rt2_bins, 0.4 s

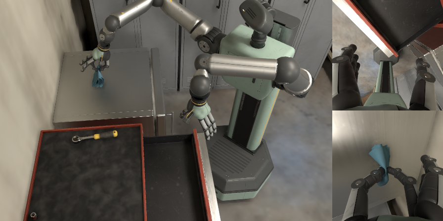R 473 -681 96, 27 -24 -93, 69 -63 35, 0, tips 0 -13 145, 23 78 145, 0 4 147, -23 87 141. L 526 16 244, 0 0 -100, 0 -100 0, 126, tips 0 76 145, 23 -74 147, 0 -74 147, -23 -74 147. Camera 1233 466 1339, -48 -42 -77, -65 76 -1

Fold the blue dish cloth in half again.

0 110 154 116 108 106 129 255 128 128 128 128 128 128 128 128 128 128 128 128 128 127 128 128 128 128 0 128 128 128 128 128 128 128 128 128 128 128 128
